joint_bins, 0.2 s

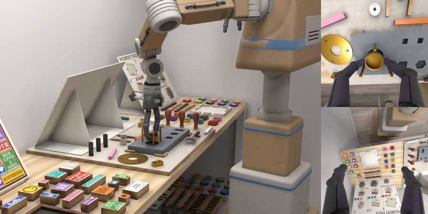R joints 132 30 -93 124 -84 40 96, 287 -195 401, 0 0 -100, 0 100 0, 126, tips 0 -74 146, 0 74 147. L joints 87 65 -123 108 -56 -12 -128, 288 422 70, 0 0 -100, 20 -98 0, 40, tips 0 28 146, 0 -28 146. Torso joints 600. Base. Camera -598 1701 540, 54 -81 -23, -83 -56 1

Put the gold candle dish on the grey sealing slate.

128 128 128 128 128 128 128 255 128 128 128 128 128 128 123 128 131 126 129 127 127 51 128 128 128 128 128 128 128 128 128 128
